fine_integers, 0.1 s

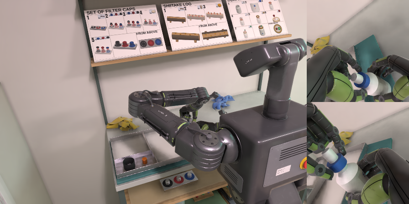R 454 59 80, 0 94 -34, 100 0 0, 43, tips 16 18 125, 21 75 125, 5 76 125, -12 74 121, -27 72 110. L 455 62 149, 0 1 -100, -99 -14 0, 20, tips 11 -23 125, 19 -72 126, 7 -44 74, -10 -41 66, -21 -40 59. Base. Camera -378 480 699, 88 -23 -41, -29 -95 -9
45417,5944,8021,-14629,-14634,-10194,4273,1567,1778,12454,2072,7500,12507,461,7602,12512,-1202,7427,12133,-2743,7201,10955,45522,6171,14866,-23743,20520,142,2005,1111,-2270,12503,1907,-7154,12572,671,-4397,7396,-990,-4061,6622,-2086,-4028,5940,0,0,0

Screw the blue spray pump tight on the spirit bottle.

45416,5956,8013,-14615,-14615,-10202,2792,1367,3978,11954,1977,6231,12272,419,6953,12406,-1178,7048,12061,-2736,7184,10954,45521,6173,14867,-23744,20521,144,1204,1611,-2970,12403,1507,-6354,12472,673,-4391,7399,-992,-4061,6622,-2067,-4028,5956,-2,-10,-1
